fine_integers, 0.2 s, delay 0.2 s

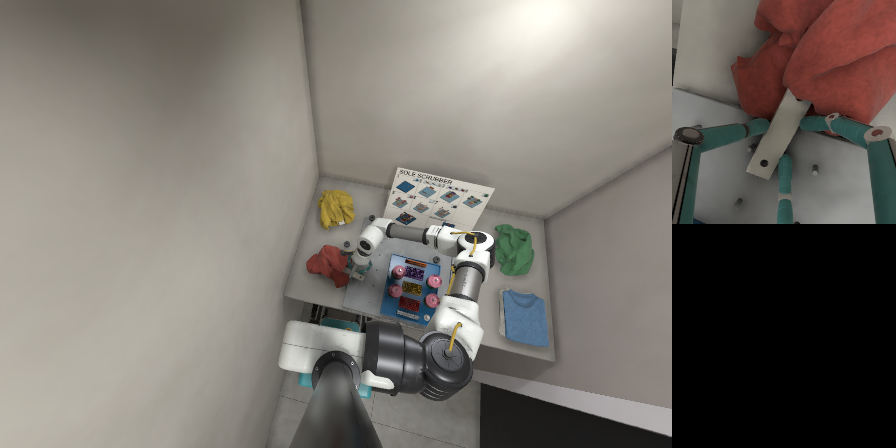R 337 -25 808, -22 12 -97, 90 -35 -25, 40, tips 0 -24 202, 24 12 200, -23 15 199. Base. Camera 33 3 2031, 40 7 -92, 16 -99 0
33672,-2529,80808,-24019,-16395,1651,3950,0,-2439,20160,2395,1217,20001,-2276,1490,19896,0,0,0

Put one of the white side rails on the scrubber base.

33909,-2012,80704,-24135,-16488,1483,3733,0,-1991,20061,2306,946,19955,-2450,1661,19958,1,-7,2
